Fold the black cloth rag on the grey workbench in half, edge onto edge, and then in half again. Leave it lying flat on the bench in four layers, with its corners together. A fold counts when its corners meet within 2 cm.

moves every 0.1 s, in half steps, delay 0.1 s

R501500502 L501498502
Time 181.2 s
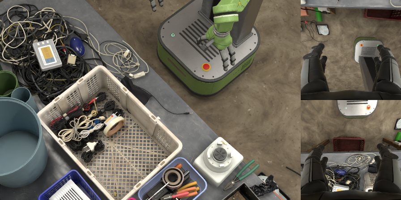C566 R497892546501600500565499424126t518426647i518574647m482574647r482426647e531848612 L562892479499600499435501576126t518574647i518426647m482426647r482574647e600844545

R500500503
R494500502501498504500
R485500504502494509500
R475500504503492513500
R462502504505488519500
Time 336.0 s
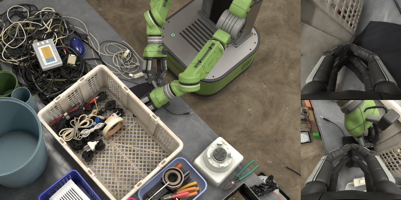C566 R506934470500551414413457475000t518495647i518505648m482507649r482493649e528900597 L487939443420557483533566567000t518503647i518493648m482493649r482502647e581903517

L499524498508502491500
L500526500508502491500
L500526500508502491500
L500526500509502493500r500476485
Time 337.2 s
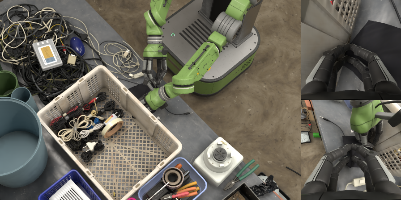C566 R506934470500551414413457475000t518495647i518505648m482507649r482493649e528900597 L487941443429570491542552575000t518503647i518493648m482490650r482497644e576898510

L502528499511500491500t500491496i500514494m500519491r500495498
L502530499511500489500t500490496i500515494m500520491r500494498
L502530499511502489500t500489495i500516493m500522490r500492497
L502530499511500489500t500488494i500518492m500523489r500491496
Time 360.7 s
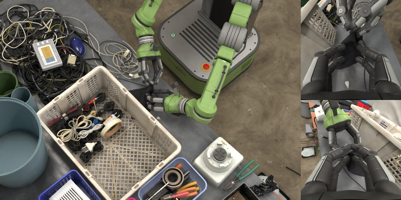C566 R504924464514534407410466474000t518495647i518505648m482507649r482493649e524901594 L504935452427551546568547557026t518521647i518479646m482479646r482521646e579889494

L505496496496508498500
hold
hold
hold
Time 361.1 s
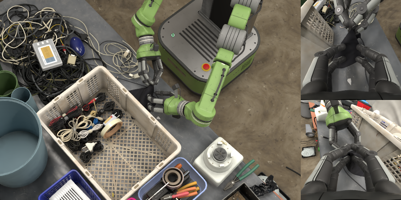C566 R504924464514534407410466474000t518495647i518505648m482507649r482493649e524901594 L505934451431553549572547551026t518521647i518479646m482479646r482521646e577886490

hold
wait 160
R498498501502496496500 Lt500505500i500495500m500495500r500505500
R498498501504494489500
R496498501508490481500 L499496506
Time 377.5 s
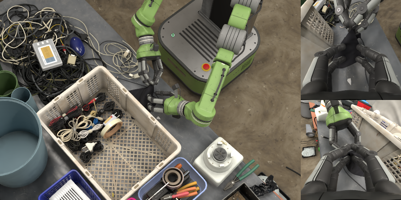C566 R504924464515535407410467473000t518495647i518505648m482507649r482493649e524901593 L505935451431553549572547551027t518522647i518479646m482478646r482522646e577886490

R493500501512486473500 L498496507
R492496499512484470500 L498496507
R492496499514484469500 L498498507
R493496501514484469500 L498498507
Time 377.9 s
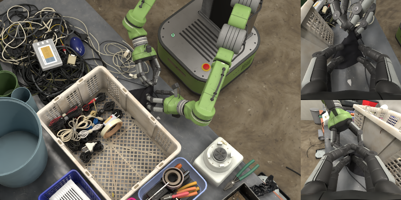C566 R503924464529537412408485463000t518495647i518505648m482507649r482493649e519898588 L505934451431553549572547551035t518526647i518474646m482474647r482526646e577886491

R493496501514482469500 L499498508
R493498501515482471500
R493498498514484472500 L499498506500502500500
R493500498512484470500 L499498506
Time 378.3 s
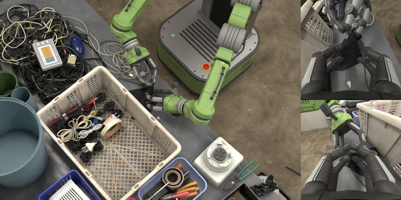C566 R502924464547537420413509452000t518495647i518505648m482507649r482493649e511893579 L504934452431553549572547551035t518526647i518474646m482474647r482526646e577887492

R493500498514484469500 L499500506
R493500498514484469500 L500502503
R494500499514484472500 L500502503
R496500501510488477500 L500502503
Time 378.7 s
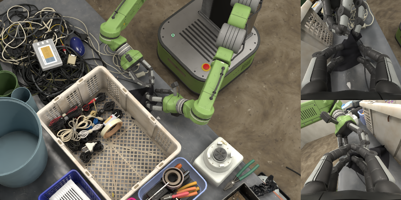C566 R501924463564532430423532445000t518495647i518505648m482507649r482493649e502886569 L504935453431553549572547551035t518526647i518474646m482474647r482526646e577887492

R497498502506492485500
R500498503505496494500
R501496502502498499500 L502498503
hold
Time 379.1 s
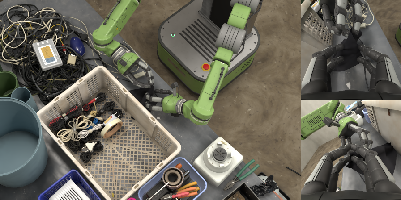C566 R500924463572527436431544442000t518495647i518505648m482507649r482493649e496879562 L504935453431553550572547551035t518526647i518474646m482474647r482526646e577887492

hold
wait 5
L500498503
L500500503
hold
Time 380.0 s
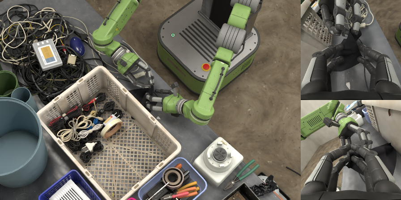C566 R500924463572527436431544442000t518495647i518505648m482507649r482493649e496879562 L504935453431553550572547551035t518526647i518474646m482474647r482526646e577887492

L500502503
L501502502497500500500
L503502500490498497500
L503500498483498498500
